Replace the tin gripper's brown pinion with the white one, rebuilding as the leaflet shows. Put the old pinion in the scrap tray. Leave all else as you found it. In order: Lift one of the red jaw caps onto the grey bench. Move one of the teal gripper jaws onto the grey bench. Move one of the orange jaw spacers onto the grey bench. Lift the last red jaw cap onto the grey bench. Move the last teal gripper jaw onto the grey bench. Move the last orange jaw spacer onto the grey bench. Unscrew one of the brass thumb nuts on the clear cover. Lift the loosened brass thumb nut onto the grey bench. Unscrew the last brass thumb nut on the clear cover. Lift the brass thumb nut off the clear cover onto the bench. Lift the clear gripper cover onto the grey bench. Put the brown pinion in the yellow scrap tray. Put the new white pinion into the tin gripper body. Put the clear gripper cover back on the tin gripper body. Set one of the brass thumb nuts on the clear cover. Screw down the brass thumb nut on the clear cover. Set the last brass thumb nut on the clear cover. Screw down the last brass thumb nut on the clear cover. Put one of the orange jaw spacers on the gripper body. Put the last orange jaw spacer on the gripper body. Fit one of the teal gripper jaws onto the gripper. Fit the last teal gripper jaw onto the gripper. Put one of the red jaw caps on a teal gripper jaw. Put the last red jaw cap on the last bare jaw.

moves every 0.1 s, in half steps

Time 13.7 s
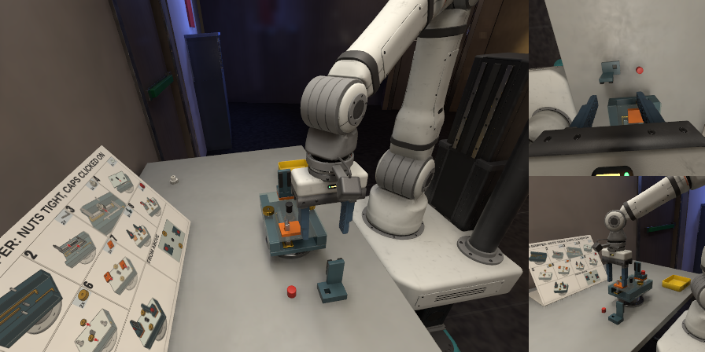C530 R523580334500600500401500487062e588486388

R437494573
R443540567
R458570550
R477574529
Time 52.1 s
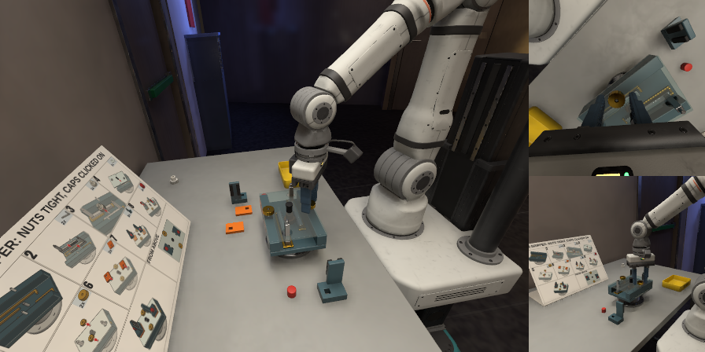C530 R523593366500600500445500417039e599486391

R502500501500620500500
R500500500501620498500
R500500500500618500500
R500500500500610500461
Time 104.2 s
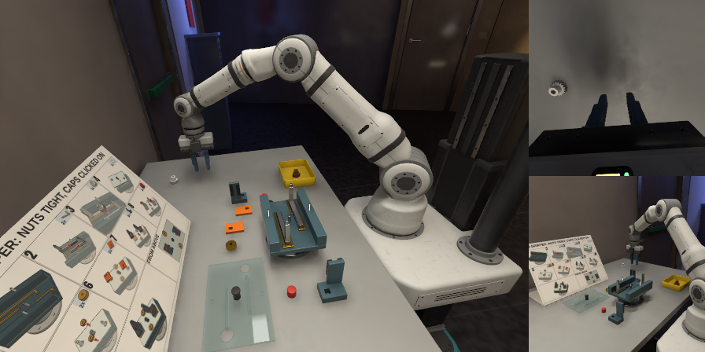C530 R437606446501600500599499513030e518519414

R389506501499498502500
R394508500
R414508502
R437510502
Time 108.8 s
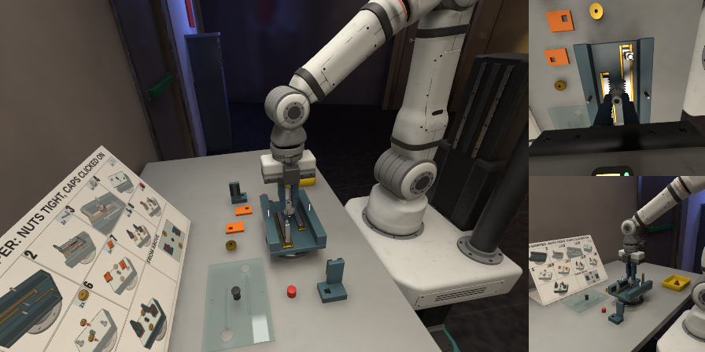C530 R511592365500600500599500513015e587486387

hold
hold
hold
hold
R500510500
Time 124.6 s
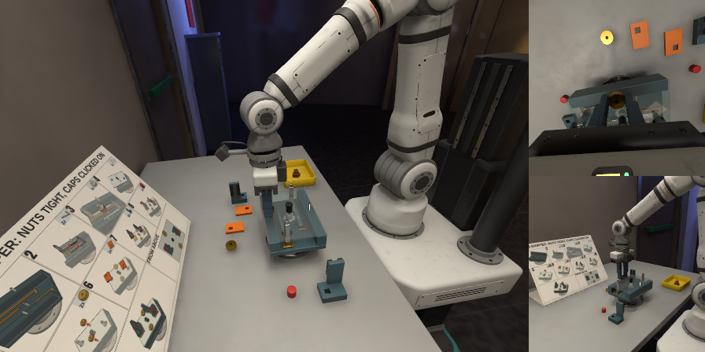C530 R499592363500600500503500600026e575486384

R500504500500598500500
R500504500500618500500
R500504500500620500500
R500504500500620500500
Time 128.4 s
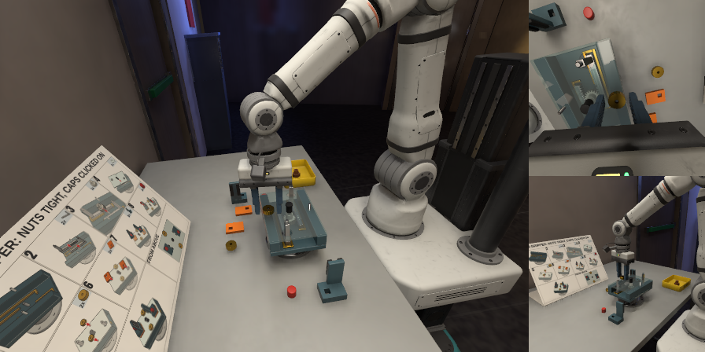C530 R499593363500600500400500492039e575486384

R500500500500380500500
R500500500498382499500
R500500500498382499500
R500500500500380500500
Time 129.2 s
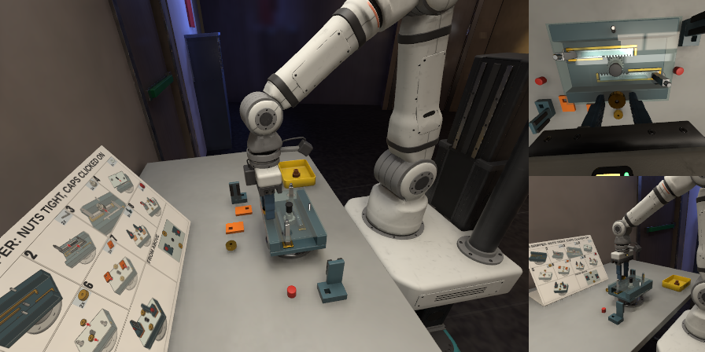C530 R499593363500600500528500404039e575486384

R500500500500380500500
R500500500499380502500
R500500500499382502500
R500500500500382500500
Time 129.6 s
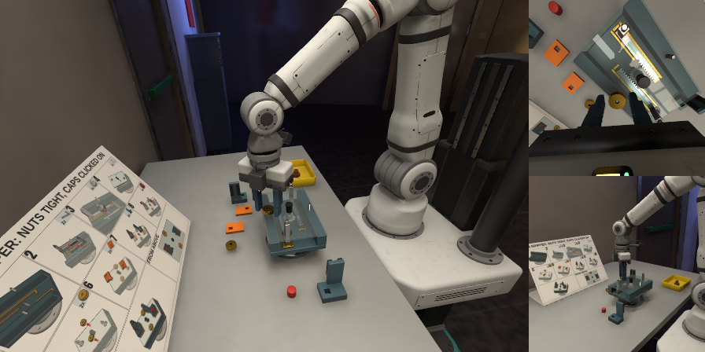C530 R499593363500600500592500461039e575486384

R500500500500380500500
R500500500500380500500
R500498500500382500500
R500498500498390499461
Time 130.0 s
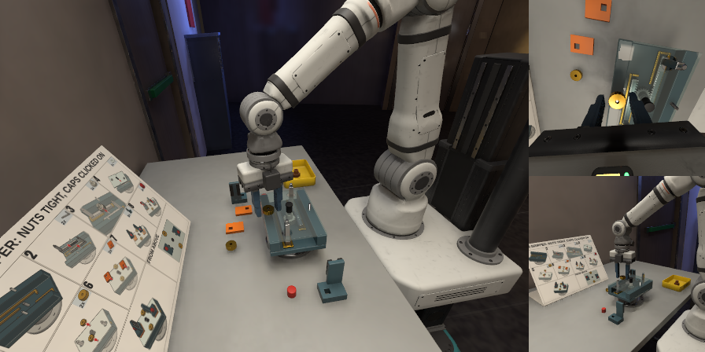C530 R498593363500600500589500546039e575486384

R500500500498430499500
R500500500500474500500
hold
hold
hold
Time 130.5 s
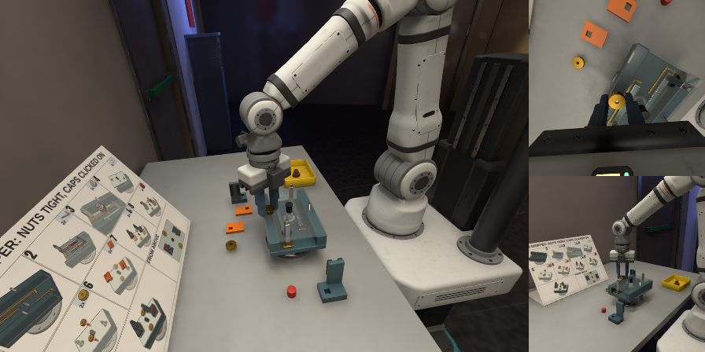C530 R499593363500600500577500564026e575487384

R500500500500508500500
R500500500500550500500
R500500500500594500500
R500500500502614501500
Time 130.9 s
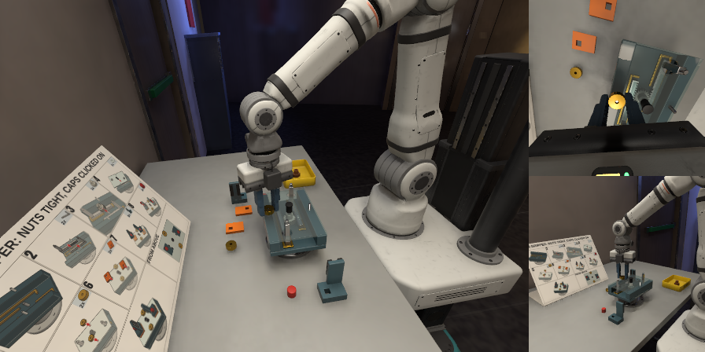C530 R499593363500600500594500533026e575486384

R500500500502618501500
R500500500500620500500
R500500500500620500500
R498500499500618500500
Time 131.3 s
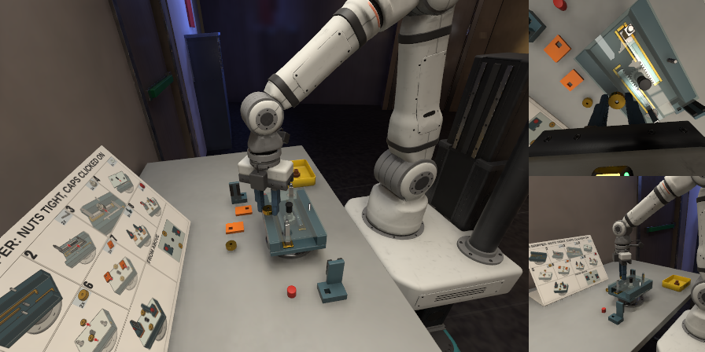C530 R499593363500600500585500448026e575486384

R498500499500618500500
R498500499501620498500
R498500499501620498500
R498500499500620500500
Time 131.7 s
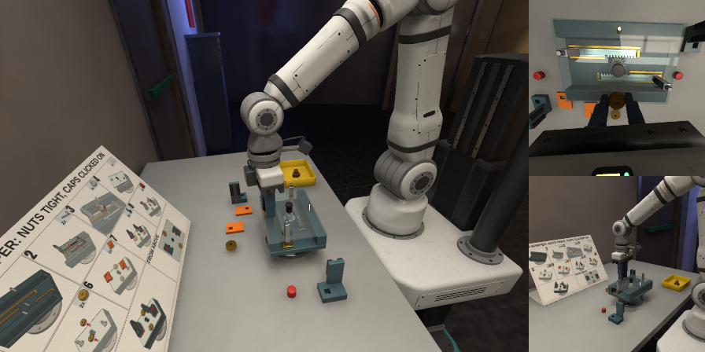C530 R499593363500600500514500401026e575486384

R498500499502620501500
R498500501502618501500
R498500501502618501500
R498500501502620501500
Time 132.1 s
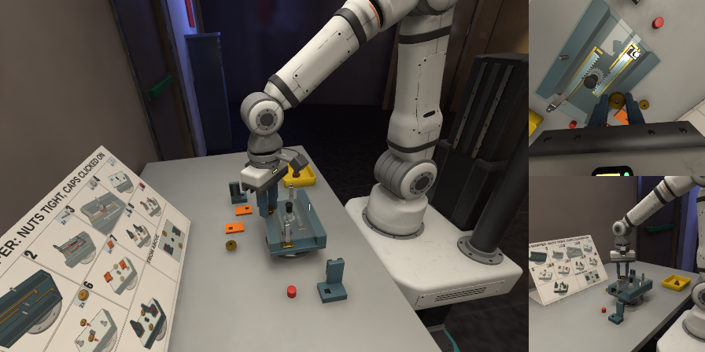C530 R499593363500600500432500426026e575486384

R499500502502620501500
R499500502502620499500
R499500502501620498500
R499500502501618498500
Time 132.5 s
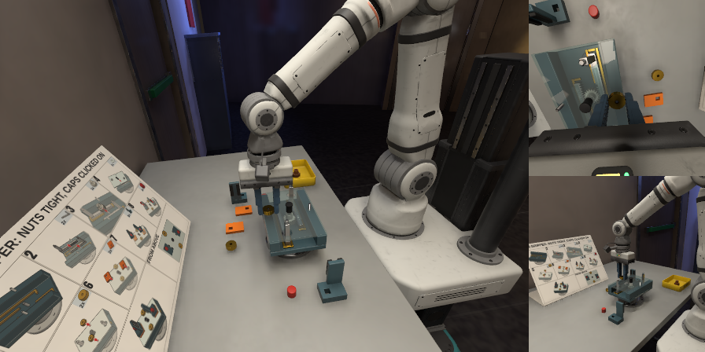C530 R499593363500600500400500507026e575486384

R499500502502618499500
R499500502502620499500
R499500502501612498515
R499500502500570500513
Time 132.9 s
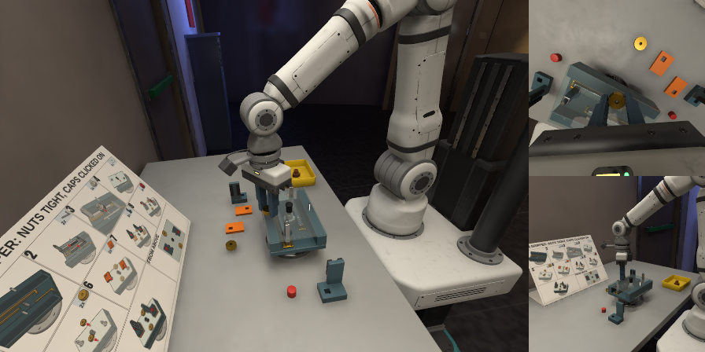C530 R499593363500600500440500580026e575486384

R500500500500526500500
hold
hold
hold
hold
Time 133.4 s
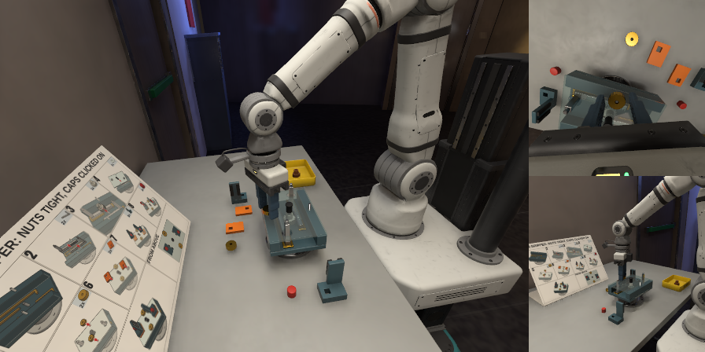C530 R498593363500600500450500586039e575486384

hold
R502500501500450500500
R501500502500402500500
R500500500500382500500
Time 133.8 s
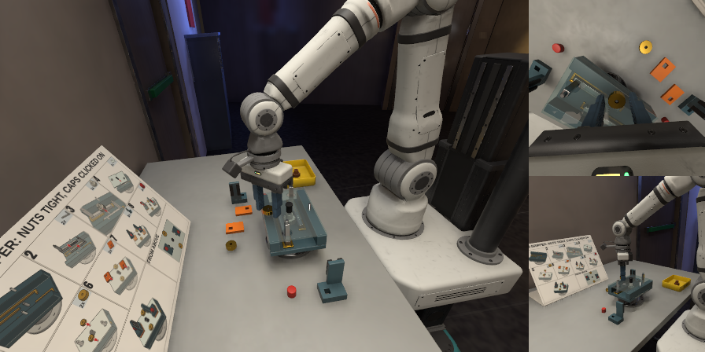C530 R499593363500600500416500555039e575486384

R500498500500382500500
R500498500500380500500
R500500500498380499500
R500500500498382499500
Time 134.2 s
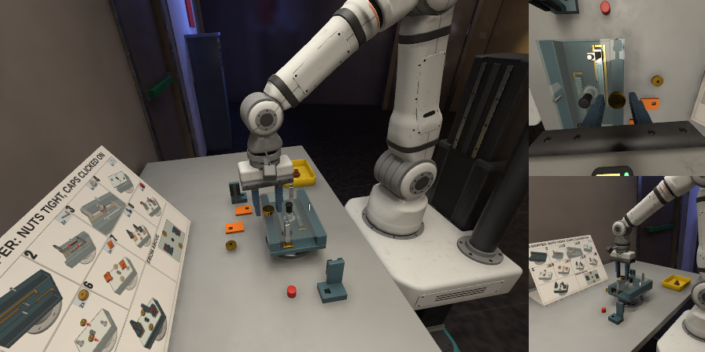C530 R499593363500600500405500470039e575486384

R500500500500382500500
R500500500500380500500
R500500500500380500500
R500500500498382499500
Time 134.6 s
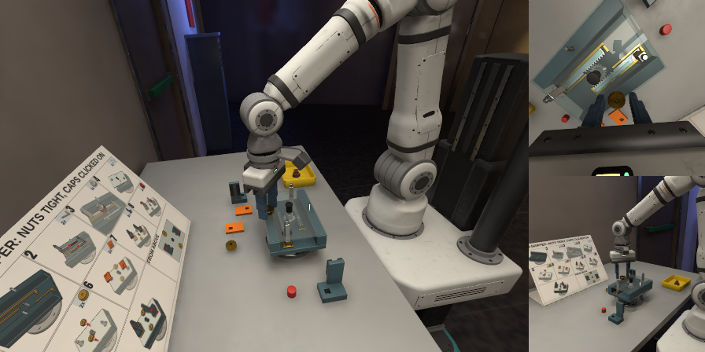C530 R499593363500600500463500407039e575486384

R500500500498382499500
R500500500500380500500
R500500500500380500500
R500498500500382500500
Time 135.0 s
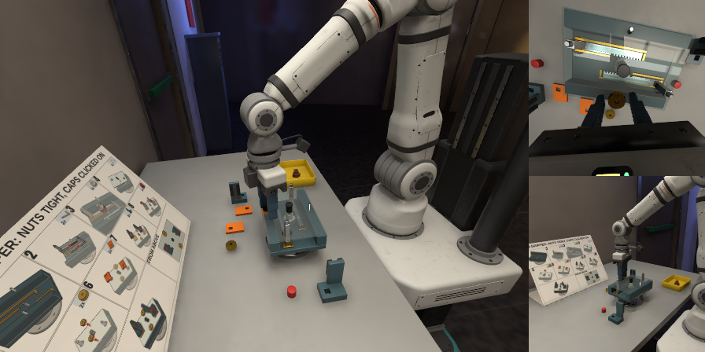C530 R499593363500600500549500413039e575486384

R499500502500382500500
R500500500498380499500
R500500500498380499500
R500500500499382502500
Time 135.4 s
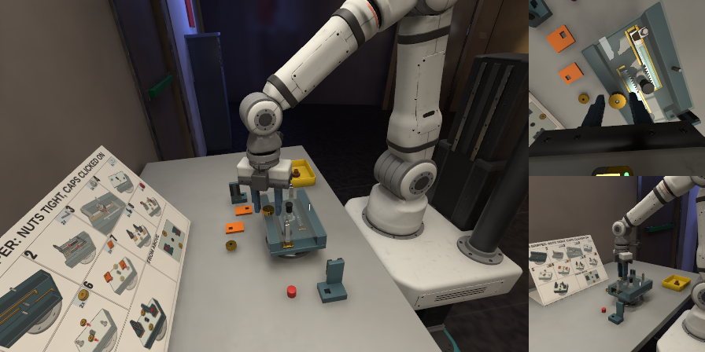C530 R498593363500600500598500482039e575487384

R500500500499382502500
R502498501500380500500
R500500500500388500461
R500500500500430500500
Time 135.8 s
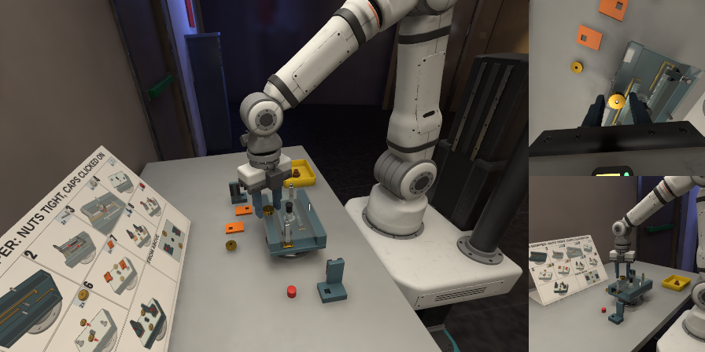C530 R499593363500600500580500560036e575486384

R500500500500474500500
hold
hold
hold
R500500500500510500500
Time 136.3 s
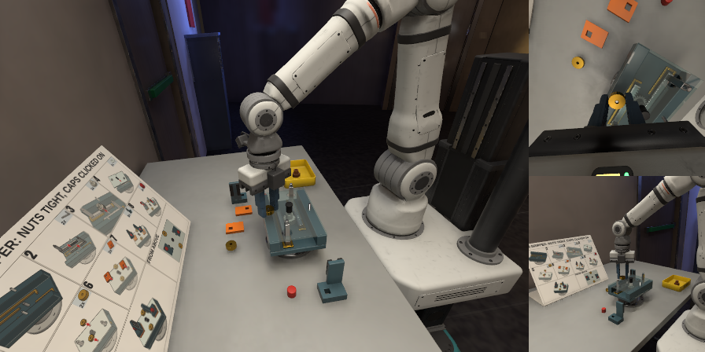C530 R499593363500600500577500564026e575487384

R500500500500550500500
R500500500500594500500
R500500500500614500500
R500500500500618500500
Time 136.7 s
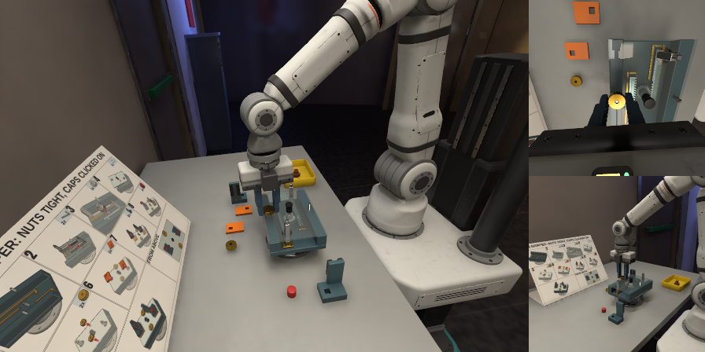C530 R499593363500600500599500512026e575486384

R500500500500620500500
R500500500500620500500
R500500500502618501500
R500500500502618499500
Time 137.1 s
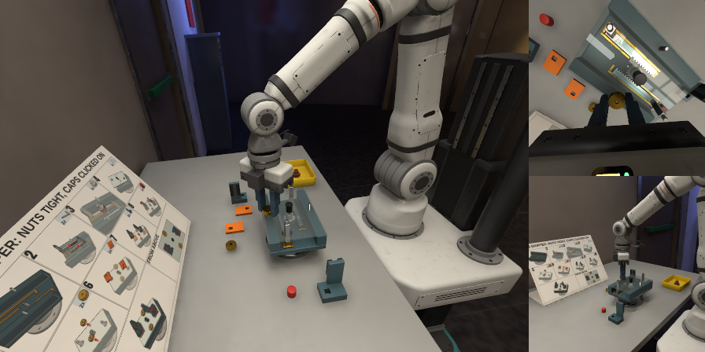C530 R499593363500600500572500430026e575486384

R500500500500620500500
R500500500500620500500
R500500500500620500500
R500500500500618500500
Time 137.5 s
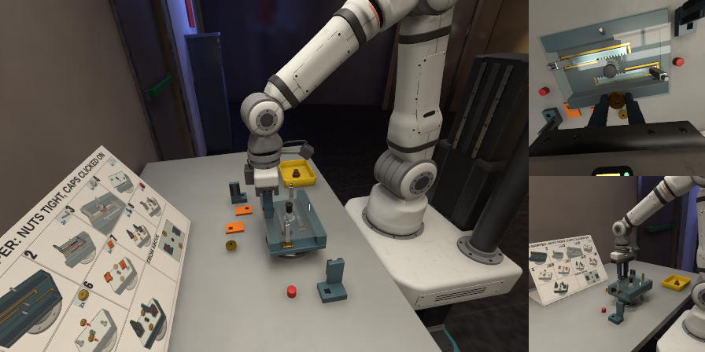C530 R499593363500600500491500400026e575486384

R500500500500618500500
R499500502501620498500
R499500502501620498500
R499500502502620499500
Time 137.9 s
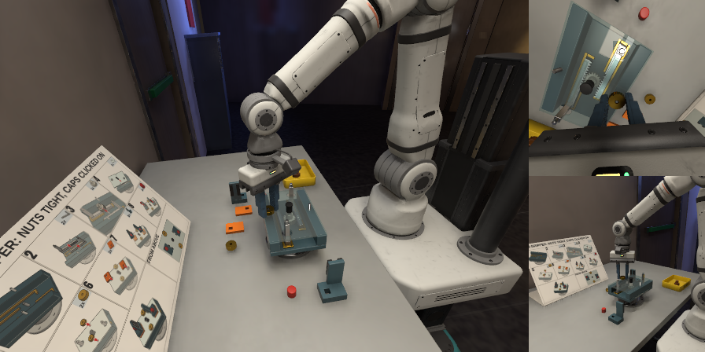C530 R499593363500600499417500443026e575486384

R499500502502618499500
R499500502502618499500
R499500502502620499500
R499500502502620499500
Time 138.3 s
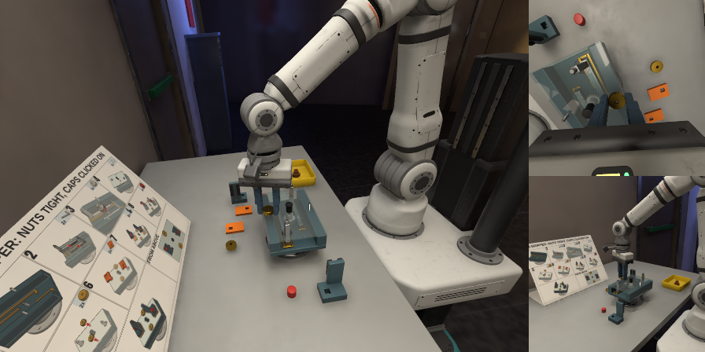C530 R499593363500600500404500528026e575486384

R499500502502618499500
R499500502500610500514
R500500500500570500513
R500500500500526500500
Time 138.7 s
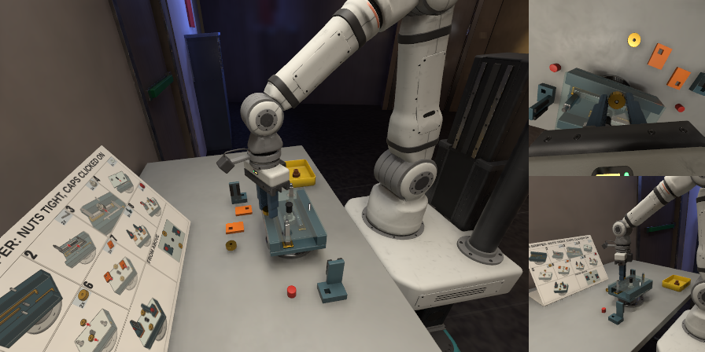C530 R499593363500600500448500585033e575486384

R500500500
hold
hold
hold
R500498500500452500500
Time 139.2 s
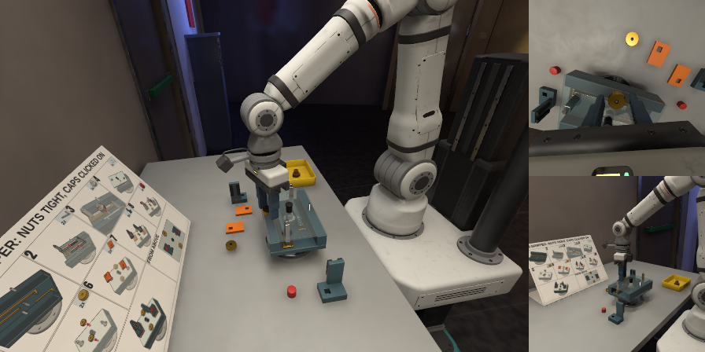C530 R499593363500600500449500586039e575486384

R500498500500402500500
R500500500500382500500
R500500500500382500500
R500500500500382500500
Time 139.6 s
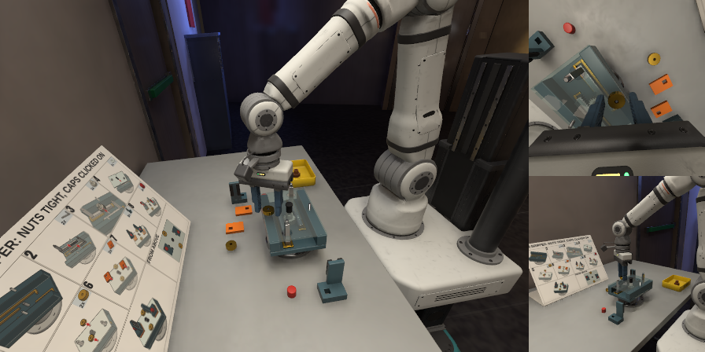C530 R499593363500600500403500525039e575486384

R500500500500380500500
R500500500500380500500
R500500500498380499500
R500500500498382499500
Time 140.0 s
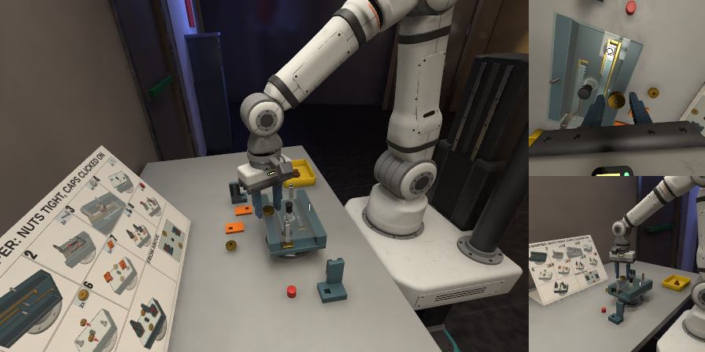C530 R499593363500600500420500440039e575486384

R500500500500382500500
R500500500500380500500
R500500500500380500500
R500500500500382500500
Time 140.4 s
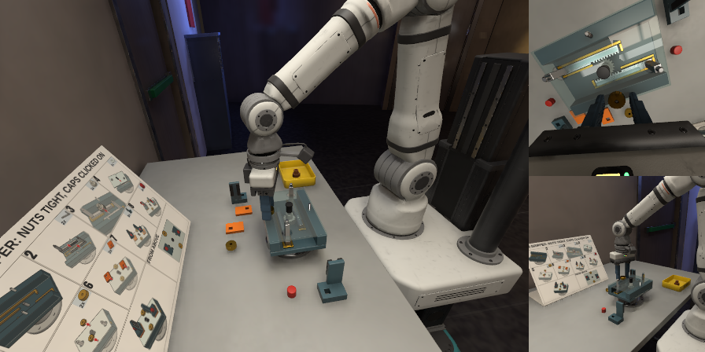C530 R498593363500600500496500400039e575487384

R500500500500382500500
R500498500500380500500
R500498500498380499500
R500500500498382499500
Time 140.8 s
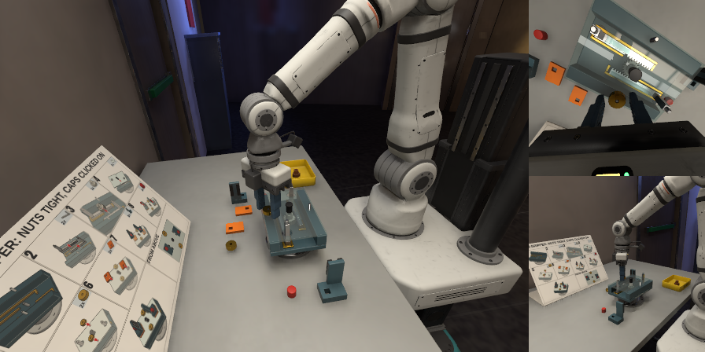C530 R499593363500600500575500433039e575486384

R499500502500382500500
R500500500500380500500
R500500500500380500500
R500500500499382502500
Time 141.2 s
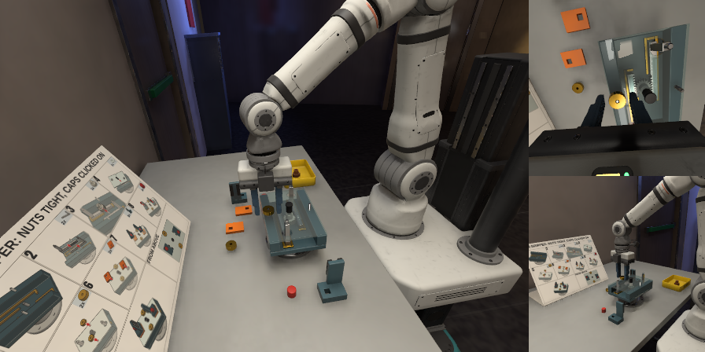C530 R498593363500600500599500516039e574487384

R502500501498390501460
R502500501500430500500
R500500500500474500500
hold
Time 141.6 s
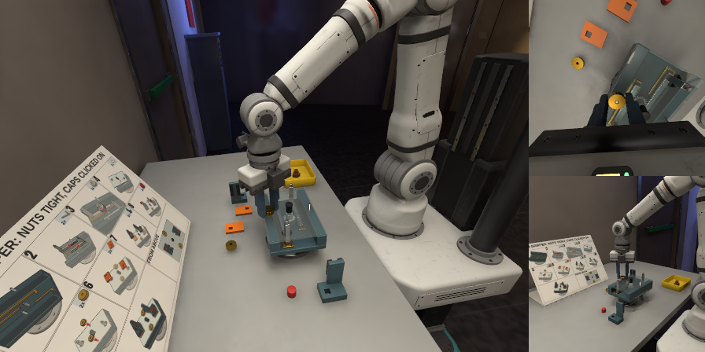C530 R499593363500600500577500564027e575486384

R500500500500508500500
R500500500500550500500
R500500500500594500500
R500500500500616500500
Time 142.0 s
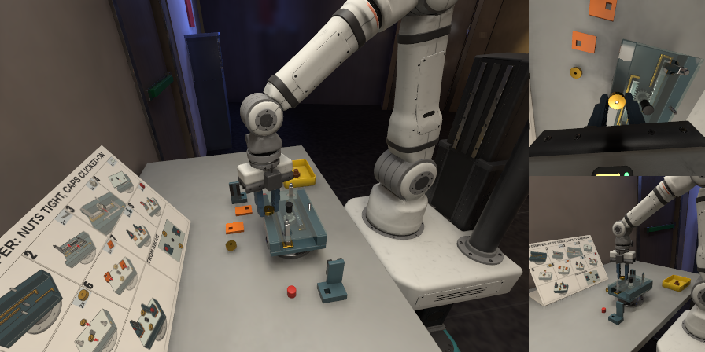C530 R499593363500600500594500533026e575486384

R500500500500618500500
R500500500500618500500
R498500499502620499500
R498500499502620499500
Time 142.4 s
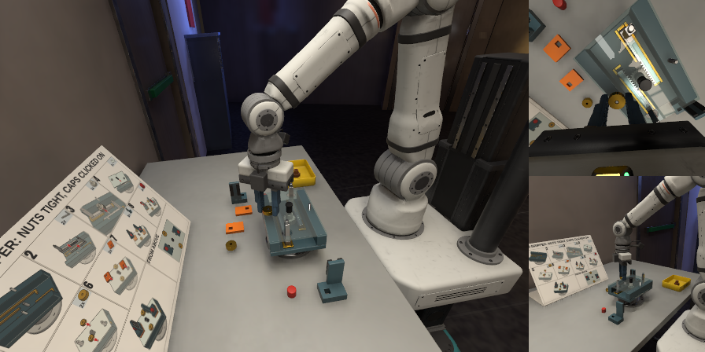C530 R499593363500600500585500448026e575486384

R498500499500618500500
R498500499500618500500
R498500499500620500500
R498500499500620500500
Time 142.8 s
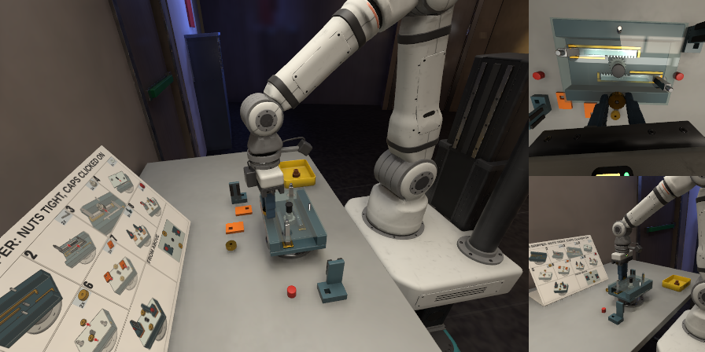C530 R499593363500600500514500401026e575487384

R498500499502620501500
R498500501502620501500
R498500501502620501500
R498500501502618501500
